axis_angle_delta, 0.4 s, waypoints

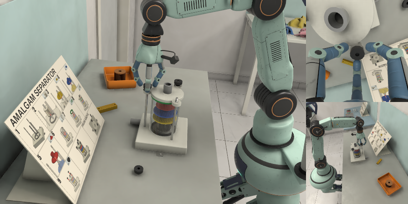R 442 42 209, 0 0 -100, 88 47 0, 40, tips 0 -28 147, 24 14 147, -24 14 147. Base. Camera 487 968 685, -6 -86 -51, -100 3 7

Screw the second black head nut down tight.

position: 0.1 -0.1 0.0; rotation: 0.00 0.00 1.00 51.3; gripper: 3.9; thumb: 0.0 0.0 0.0; index: 0.0 0.0 0.0; middle: 0.0 0.0 0.0
base: 0.0 0.0 0.0
